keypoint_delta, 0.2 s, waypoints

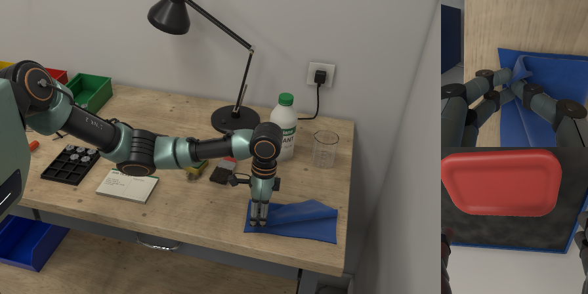R 56 674 142, 29 93 -23, 29 15 95, 126, tips 0 -75 146, 12 74 147, -12 74 147. L 106 845 807, -3 100 -7, 14 8 99, 0, tips 0 5 145, 12 -10 145, -12 -6 148. Camera 877, 1 61 80, 100 -1 0

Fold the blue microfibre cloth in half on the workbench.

R501500500t500500500 L500500499502501514497499487t500515501i500489501m500487499
